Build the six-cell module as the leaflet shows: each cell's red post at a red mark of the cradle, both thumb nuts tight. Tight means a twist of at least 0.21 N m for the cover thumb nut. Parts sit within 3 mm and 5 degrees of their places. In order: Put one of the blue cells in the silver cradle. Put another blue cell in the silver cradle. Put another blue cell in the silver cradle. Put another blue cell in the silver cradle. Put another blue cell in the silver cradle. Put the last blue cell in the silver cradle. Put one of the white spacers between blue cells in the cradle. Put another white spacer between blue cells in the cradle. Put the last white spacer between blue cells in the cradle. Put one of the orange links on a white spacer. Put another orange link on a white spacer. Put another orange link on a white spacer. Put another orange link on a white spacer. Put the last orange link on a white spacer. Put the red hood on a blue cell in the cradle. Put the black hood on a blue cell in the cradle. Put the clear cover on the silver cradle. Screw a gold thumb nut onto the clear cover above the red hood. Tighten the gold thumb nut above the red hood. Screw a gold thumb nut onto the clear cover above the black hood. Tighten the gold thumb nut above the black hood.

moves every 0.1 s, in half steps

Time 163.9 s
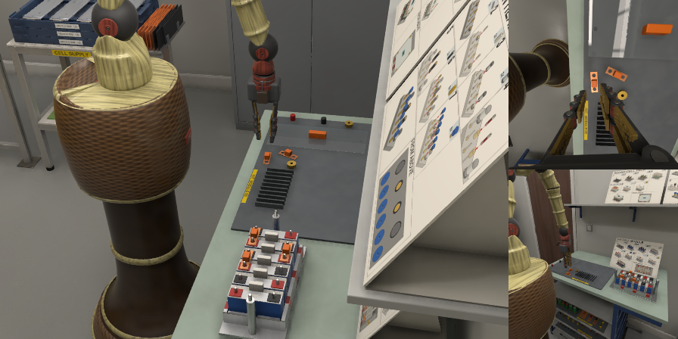C537 R501755644499600499599501485028e461588650

R499550506
R498526499
R497508497
hold
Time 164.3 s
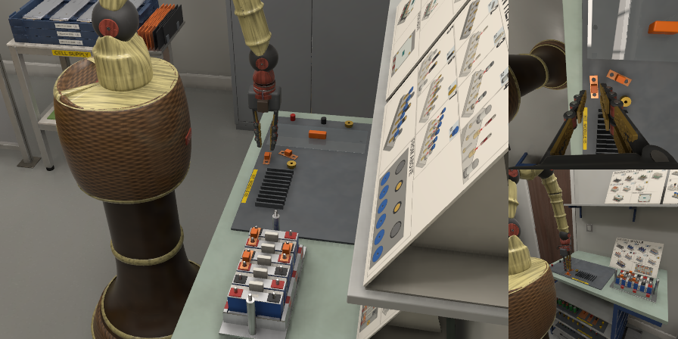C537 R501761645500600500599500484028e465593650

R498498499
hold
hold
hold
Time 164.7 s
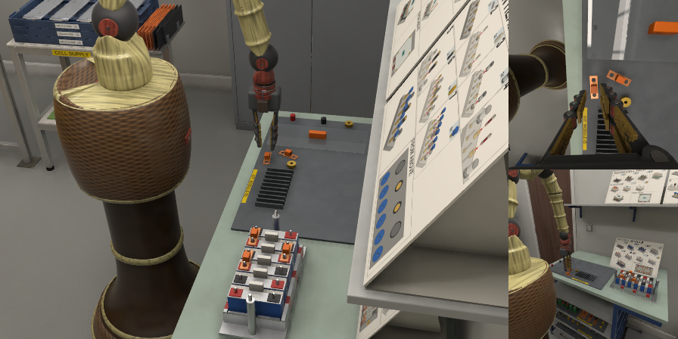C537 R501761645500600500599500485028e466593650

R497498497
R498498495
R498498495
hold
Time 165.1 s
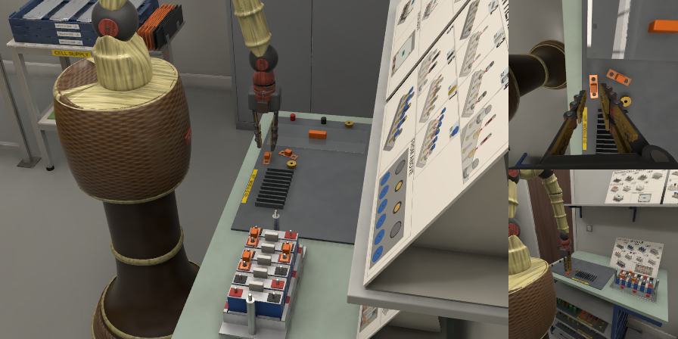C537 R501761644500600500599500484028e466594649

hold
R500504500
R501512503500498500500
R501528503
R502538501
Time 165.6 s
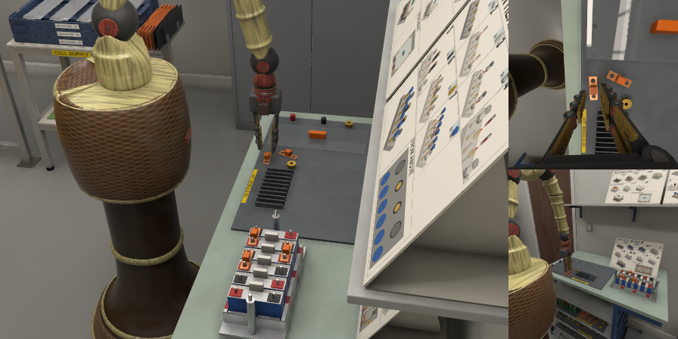C537 R502764645500600500599500485028e468596649

R498536499
R496522498
hold
R496500498
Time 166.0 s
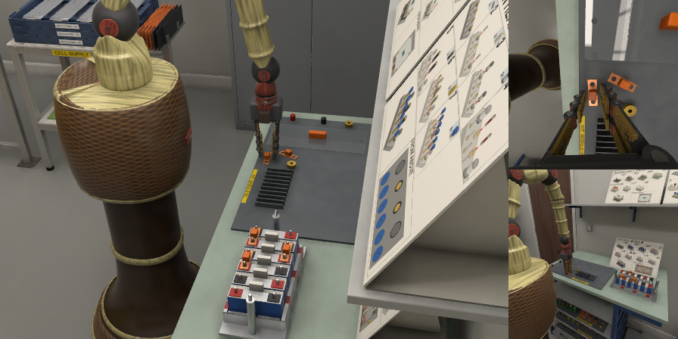C537 R502770645499600500599501485028e472601649

hold
R498498499500500500472
hold
hold
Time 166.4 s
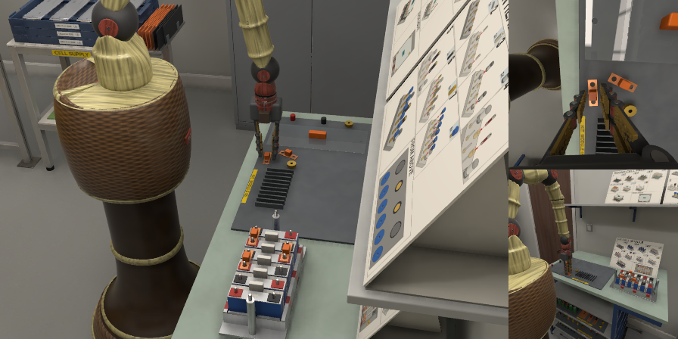C537 R502770645499600500599501485028e472601649

hold
hold
hold
hold
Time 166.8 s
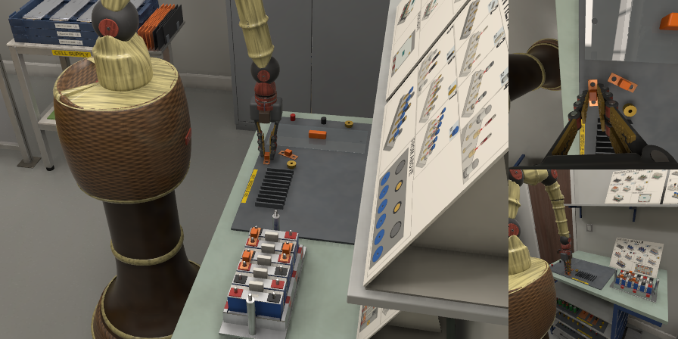C537 R502770645499600500599501485016e472601649

hold
hold
hold
hold
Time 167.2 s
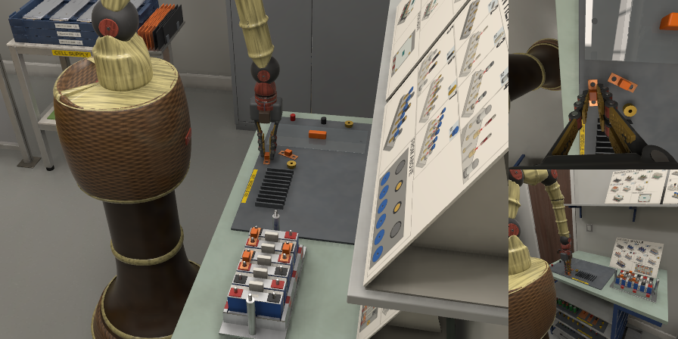C537 R502770645499600500599501485015e472601649

hold
R497484497
R499468493
R499436478
R498408460
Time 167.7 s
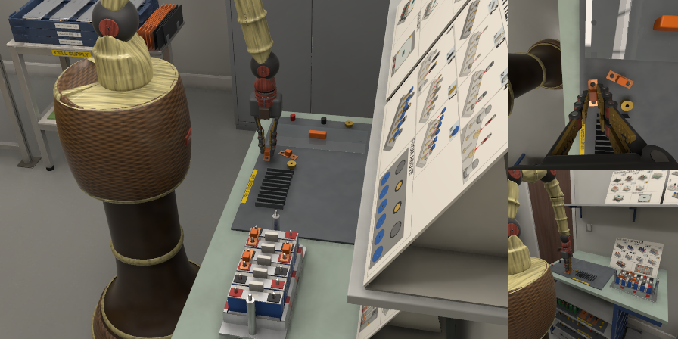C537 R502764643500600500599500485015e468596648

R500392435
R500392415500502500500
R503402399
R502414390499502502500
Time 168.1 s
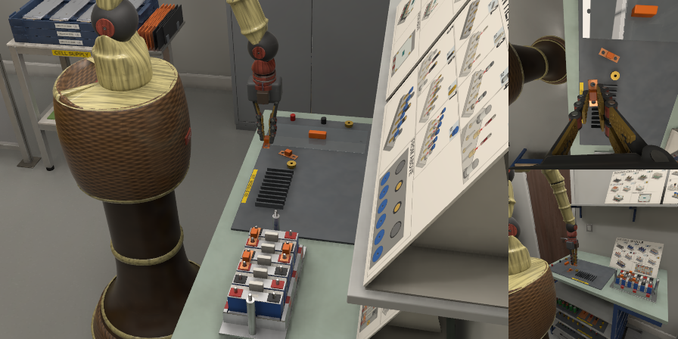C537 R502743627501600500599499485015e453582642

R503440379
R504464371497502501500
R502486366
R501494363497502501500
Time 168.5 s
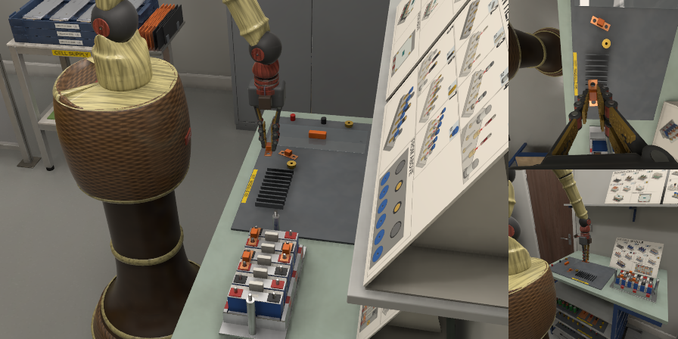C537 R503734602501600501599499483015e449580631

R501498363497504501500
R502498361
R501498363497502501500
R501498363
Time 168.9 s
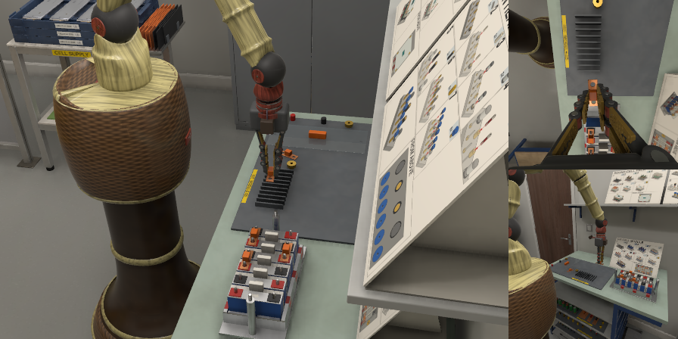C537 R504734573500600501598500482015e451586616

R501498363498502499500
R501498363
R501498363497504501500
R502498366
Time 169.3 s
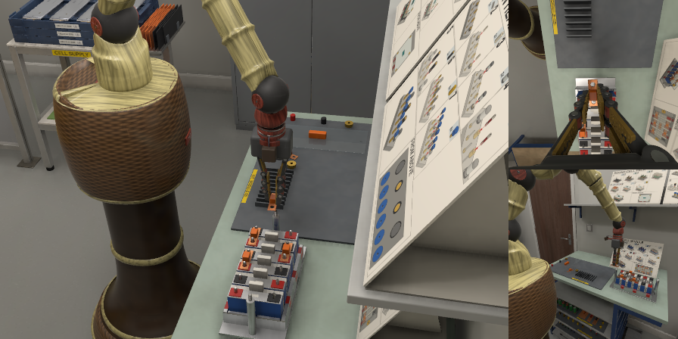C537 R505734545500600501598500480015e452594601

R503498364
R502498366496502498500
R501498367
R501498372496502498500
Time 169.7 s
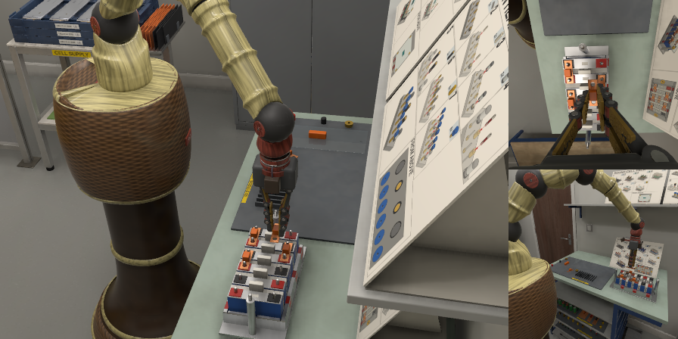C537 R506734517500600501598500479015e453606587

R501502393498502499500
R500510419
R500526454
R499538482
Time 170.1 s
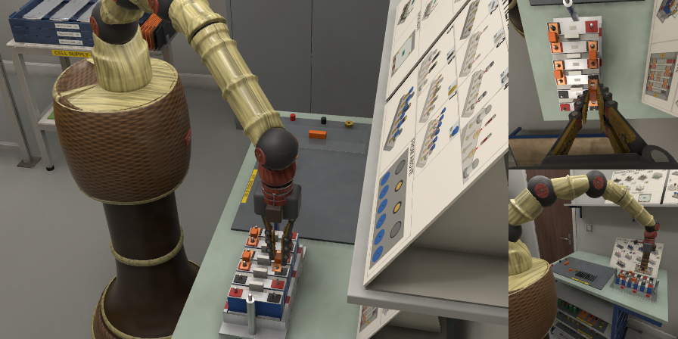C537 R506737498500600501597500478015e454619576

R498534499
R499520502
R498508504
hold
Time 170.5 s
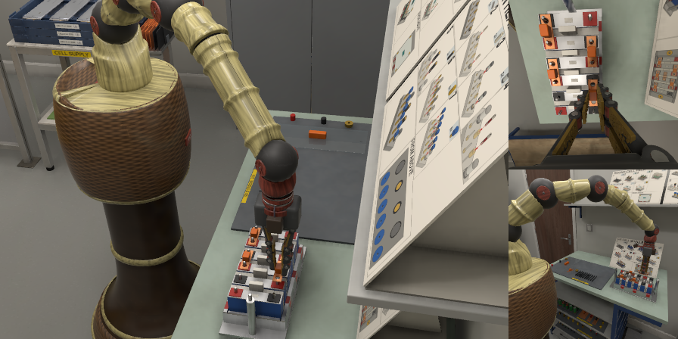C537 R506743498500600500597500478015e455623575

hold
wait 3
R498494505
R499494508
hold
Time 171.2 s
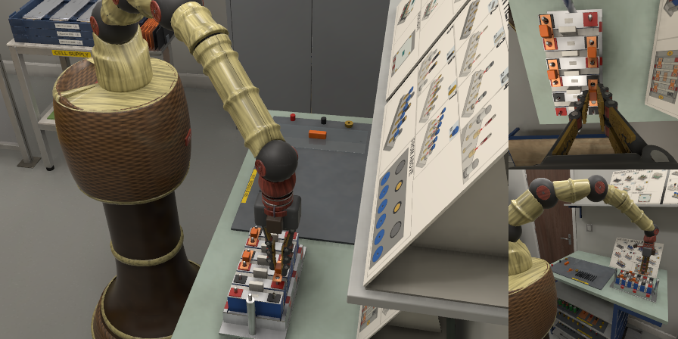C537 R506743498500600500597500478015e455622576

hold
R497496503
hold
R497498503
R497504503
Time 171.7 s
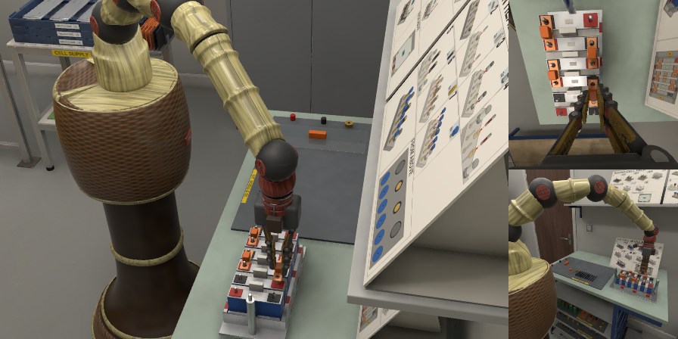C537 R506743499500600500597500478015e455622576

R497514503
R498522504
R498524504
R498516504
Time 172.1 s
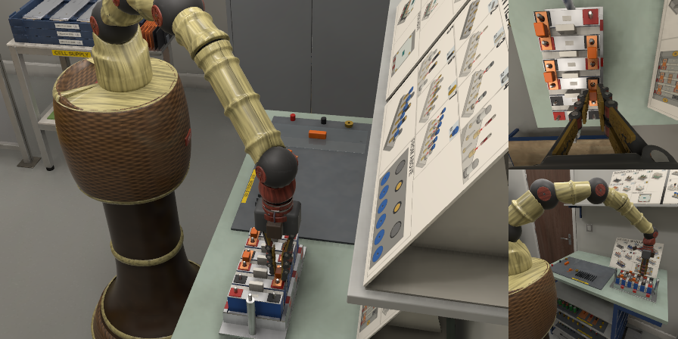C537 R506748499500600500597500478015e455625575

R497508503
hold
hold
R497506503500500500510
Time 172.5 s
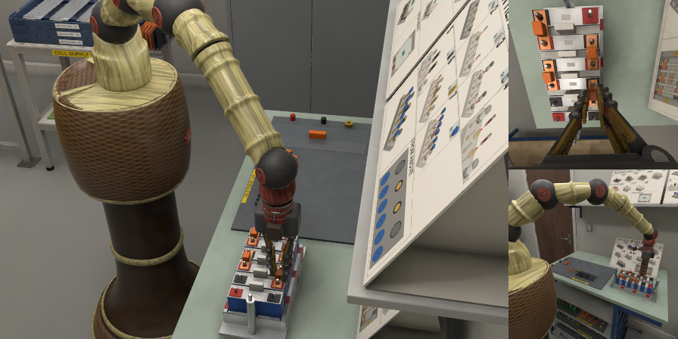C537 R506748499500600500597500478015e455626574

R497506503500500500508
hold
hold
hold
hold
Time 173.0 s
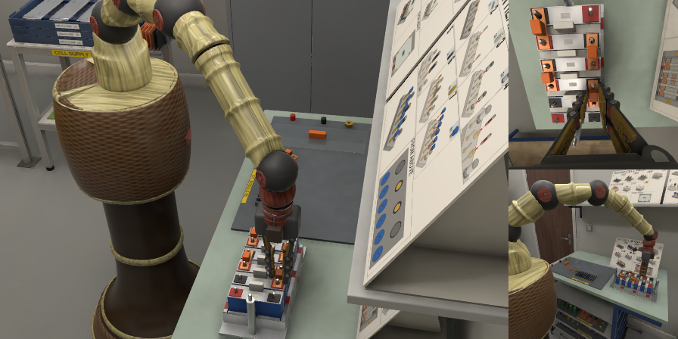C537 R506750498500600501597500478023e455627574

hold
hold
hold
R498496504
